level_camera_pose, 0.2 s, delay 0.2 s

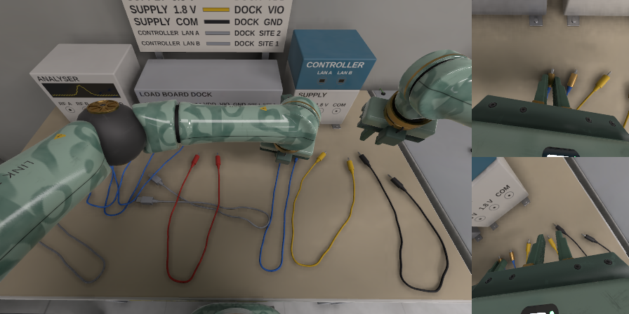R 313 372 332, 16 92 36, 92 0 -38, 22. L 122 458 350, 10 92 39, 97 1 -26, 11. Base. Head 0 54. Camera 473, 0 80 59, 100 0 0
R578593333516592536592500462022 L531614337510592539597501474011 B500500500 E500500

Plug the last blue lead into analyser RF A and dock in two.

R577593333 L529603337509592539597501474000 E500499
